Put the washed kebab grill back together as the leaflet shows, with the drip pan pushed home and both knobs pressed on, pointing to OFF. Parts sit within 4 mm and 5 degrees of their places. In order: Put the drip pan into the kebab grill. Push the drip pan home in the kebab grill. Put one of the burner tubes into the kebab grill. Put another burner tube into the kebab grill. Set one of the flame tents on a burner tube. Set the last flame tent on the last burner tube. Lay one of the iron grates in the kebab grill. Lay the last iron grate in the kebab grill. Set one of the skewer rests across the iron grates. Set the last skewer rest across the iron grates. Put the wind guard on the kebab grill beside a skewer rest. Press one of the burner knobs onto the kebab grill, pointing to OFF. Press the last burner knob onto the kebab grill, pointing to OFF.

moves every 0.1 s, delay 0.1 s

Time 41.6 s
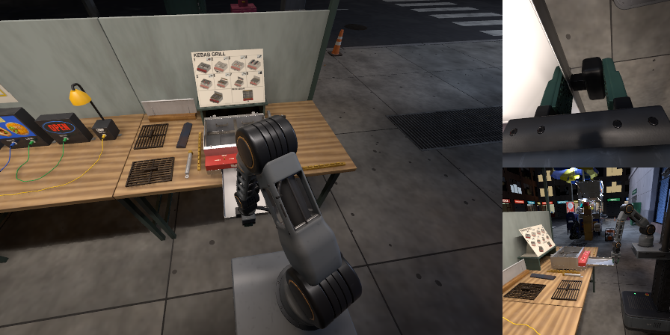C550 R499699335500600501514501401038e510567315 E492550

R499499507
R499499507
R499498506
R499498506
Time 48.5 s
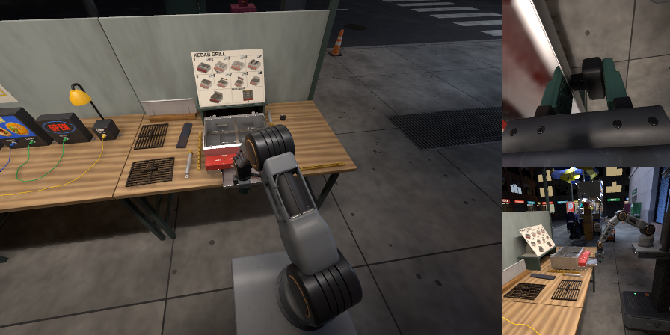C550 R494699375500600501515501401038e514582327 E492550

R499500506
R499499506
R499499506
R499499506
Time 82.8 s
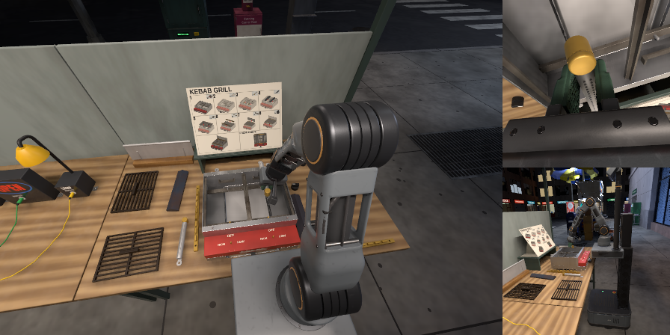C550 R518664355478596517403480487021e536547298 E492550

B453500501
R500499500501500500500 B459500500
B471500500
hold
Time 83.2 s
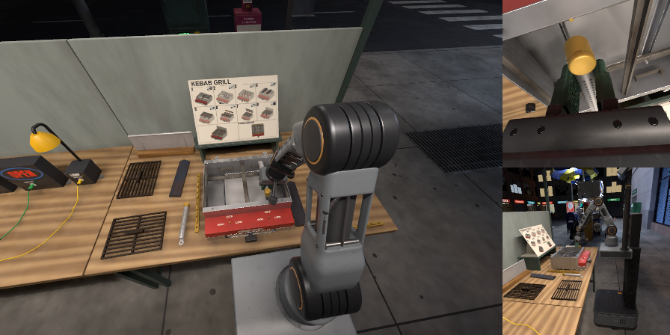C550 R518663356478596518403481487021e536547297 E492550

hold
hold
R500500500
hold
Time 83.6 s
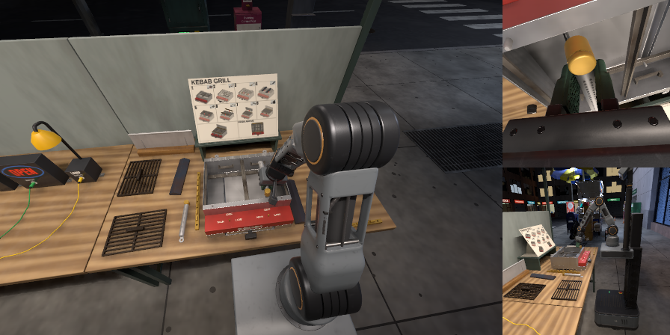C550 R518663356478596518403481487021e536547297 E492550

hold
hold
hold
R500500502
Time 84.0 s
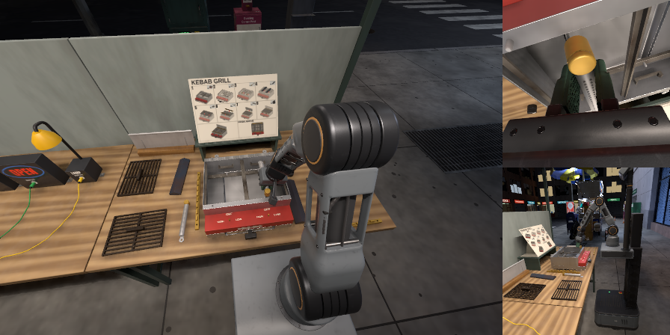C550 R518663356478596518403481487021e536547297 E492550

R499501505
R498502508
R498503511500500501500
R497508513
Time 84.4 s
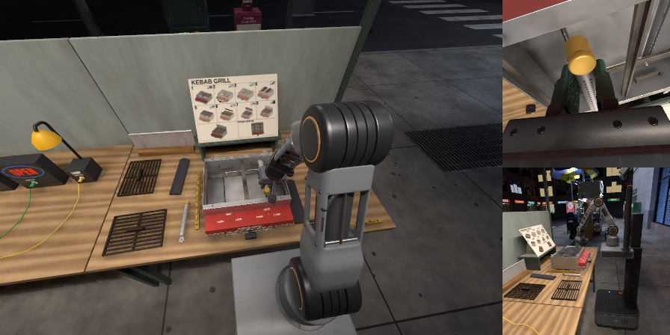C550 R518664358478596518403481487021e536548299 E492550

R497512513
R498515508
R500517503
R501518501
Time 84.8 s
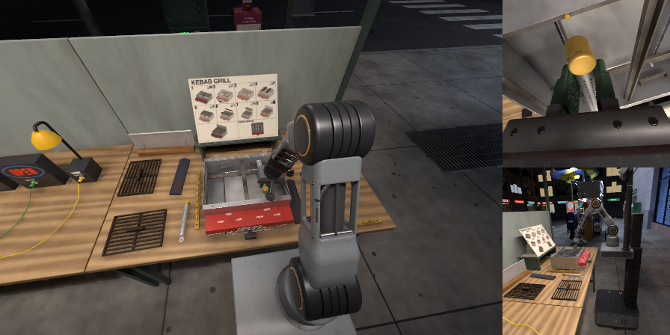C550 R517670363478596518403480487021e535552305 E492550

R501518500
R500517499
R500514499
R500510500
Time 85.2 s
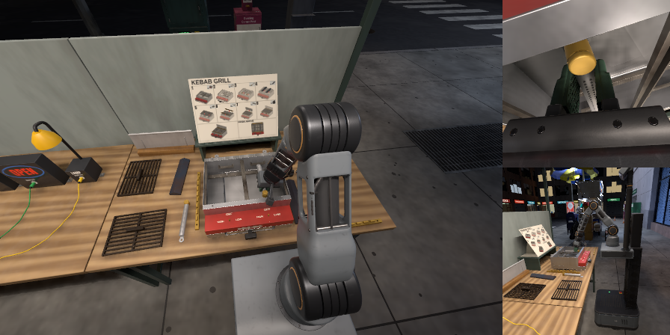C550 R517678363478596518403480487021e534556311 E492550

R501506500
hold
hold
hold
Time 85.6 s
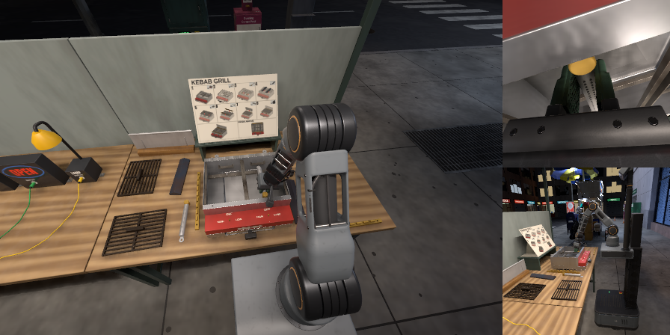C550 R517680363478596518403480487021e534558313 E492550

R500500500
R500501500
R499502500
R499503500
R500503500
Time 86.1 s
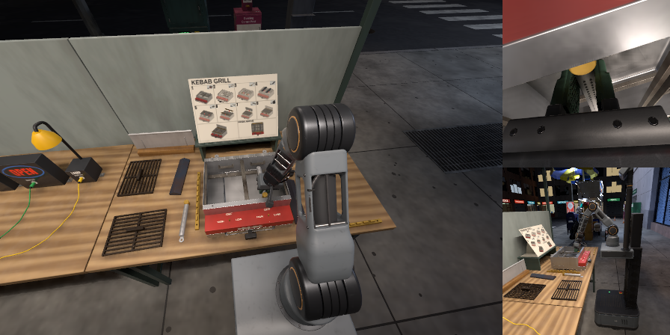C550 R517681362478596518403480487021e534558314 E492550

R500502500
R500502500
R500503500
R500503500
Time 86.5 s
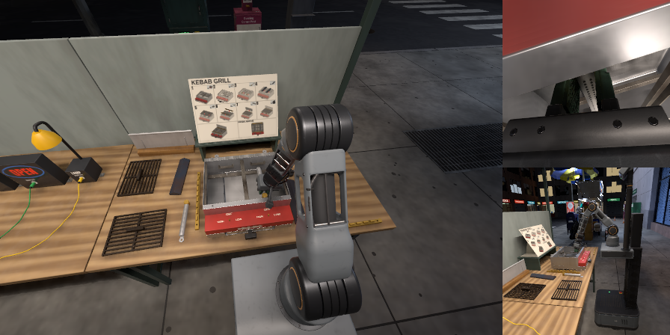C550 R517683362478596518403480487021e533559315 E492550

R500502500
R500501500
R499502500
R499502500
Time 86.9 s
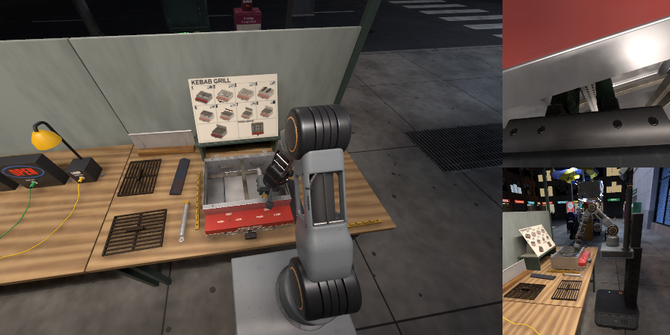C550 R517684362478596518403480487021e533560316 E492550

R500502500
R500502500
R500502500
R500502500
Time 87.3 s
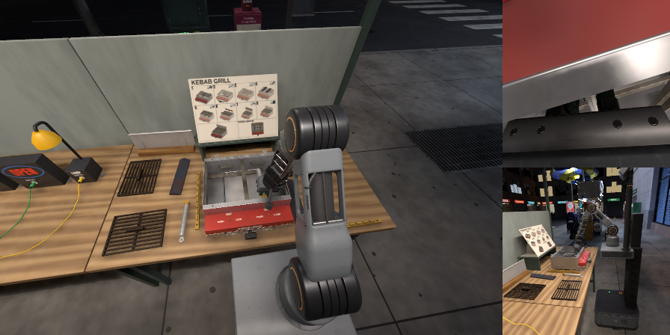C550 R517685362478596518403480487021e533561316 E492550

R500503500
R500503500
R500502501
R500502501
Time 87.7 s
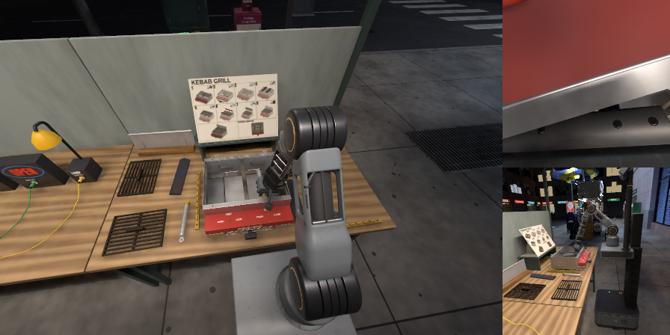C550 R517687362478596518403480487021e533562317 E492550

R500502500
R500500500
hold
hold
hold
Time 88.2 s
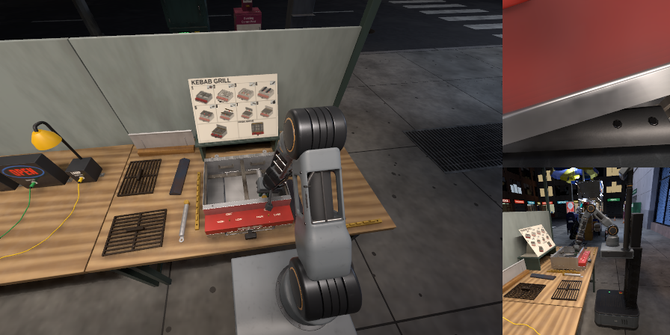C550 R517687362478596518403480487021e533562318 E492550

hold
hold
R500499500500500500515
R500500500500500500510
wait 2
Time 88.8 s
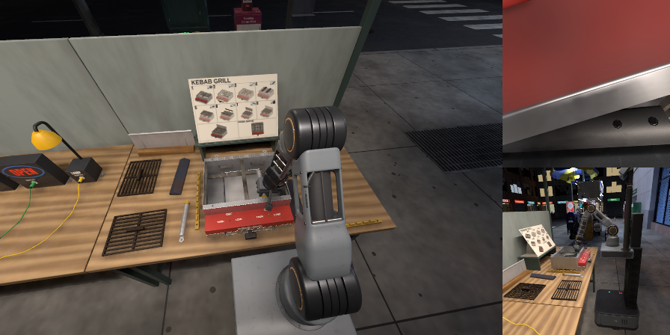C550 R517687362477596518403480487024e533562318 E492550

hold
hold
R500495501
R501489501
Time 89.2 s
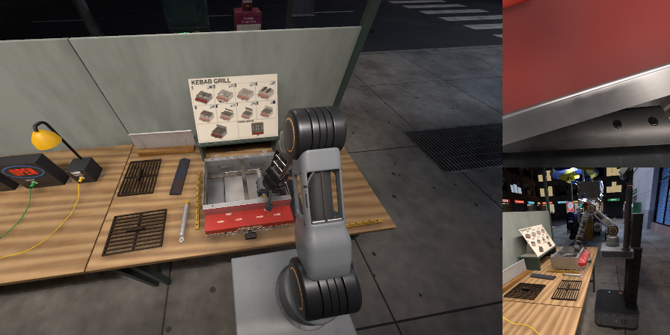C550 R517687362478596518403480487031e533562318 E492550

R502479502499500500500
R501470503498500499500
R499462505497501496500
R495458505495501494500
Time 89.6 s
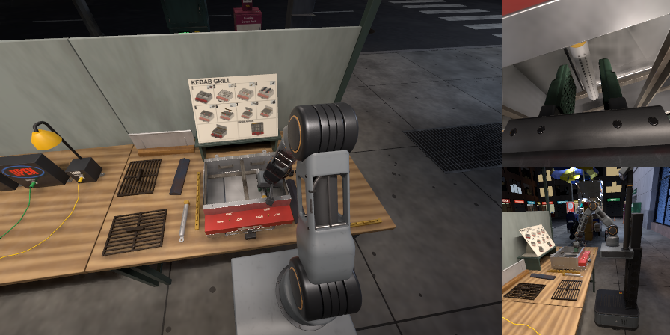C550 R517676363479596517403481487031e534557312 E492550

R487463502494501493500
R477471498494502493500
R465483493495501494500
R458493490497501496503
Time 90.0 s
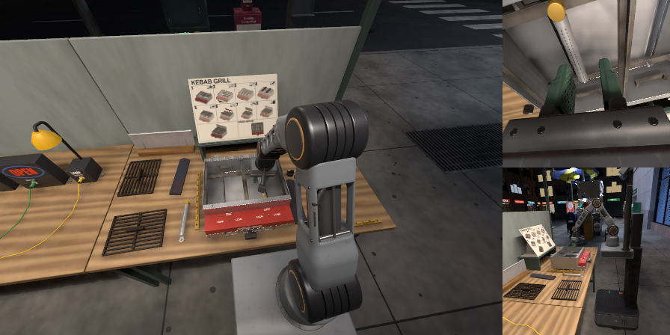C550 R510662364489599509401489490031e531551303 E492550

R456499488498501498500
R456500487498500499505
R456500488498500499500
R456500488498500499506
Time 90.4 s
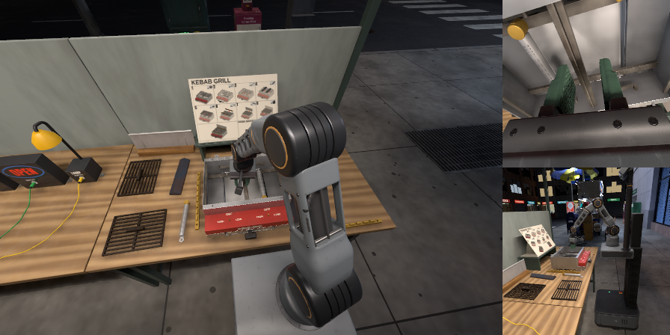C550 R491661358492600506401493491036e523552301 E492550

R456500488498501499500
R458500488499501498500
R458501488499500498500
R456501488498500499500
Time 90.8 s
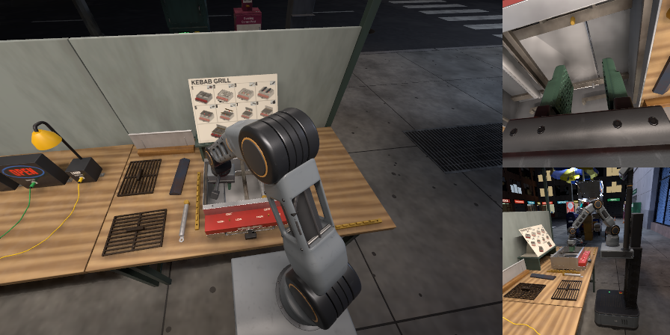C550 R473661353496600504400496492038e514554301 E492550

R456501488498500499500
R455501488498500499505
R456501488498500499500
R456503489499500499500
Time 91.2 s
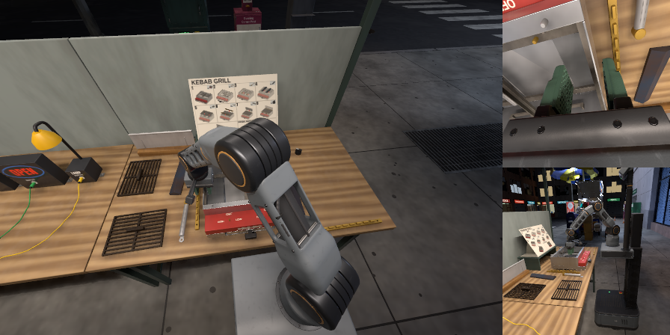C550 R453662348498600501400498492038e504559300 E492550

R457509490499500499500
R460517491499500499497
R468526493
R475534495
